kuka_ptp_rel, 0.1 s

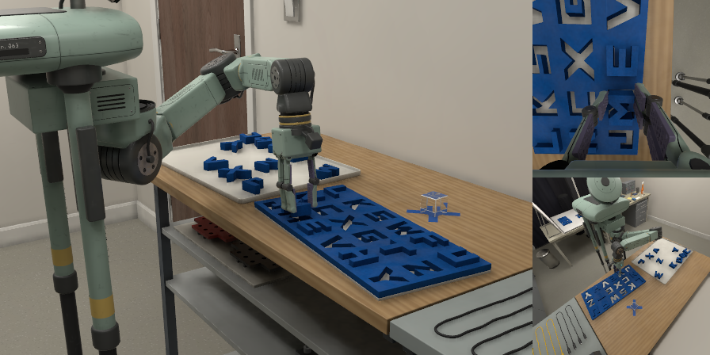R joints -31 106 69 128 65 88 -6, 495 -240 59, -1 -13 -99, -100 9 0, 40. Torso joints 540. Base. Camera -225 -1324 517, 49 82 -30, 86 -52 -2

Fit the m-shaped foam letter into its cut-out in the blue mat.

PTP_REL {A1 0.02, A2 -0.06, A3 0.17, A4 0.10, A5 0.15, A6 -0.11, A7 -0.05}
GRIP(38.9)
